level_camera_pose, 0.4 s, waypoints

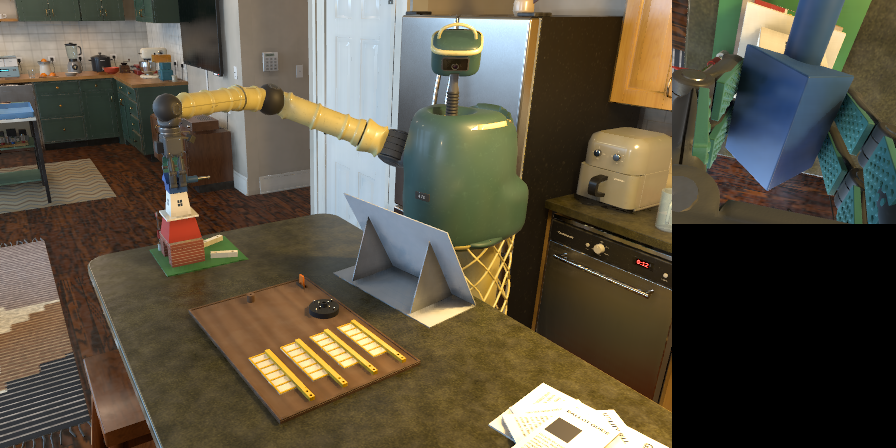R -519 518 1749, 0 100 0, 49 0 -87, 63. Base. Camera 797, 0 36 93, 100 0 0
R370630687500600500549500413063 B500500500

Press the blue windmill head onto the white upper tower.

R370631687500600500549499413053
